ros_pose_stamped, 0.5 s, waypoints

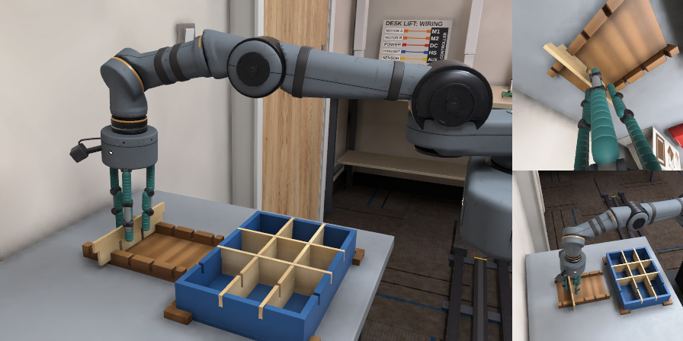R 737 170 53, 8 0 -100, -100 0 -8, 42. Base. Camera 172 799 447, 40 -86 -32, -90 -43 0
pose: {position: {x: 0.7372, y: 0.1696, z: 0.0530}, orientation: {x: -0.707, y: 0.706, z: -0.029, w: 0.028}}
gripper: {position: 0.0419}
base: {forward: 0.0000, left: 0.0000, turn_left: 0.000}

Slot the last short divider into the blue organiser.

pose: {position: {x: 0.7390, y: 0.1706, z: 0.0495}, orientation: {x: -0.707, y: 0.706, z: -0.030, w: 0.030}}
base: {forward: 0.0000, left: -0.0001, turn_left: 0.000}
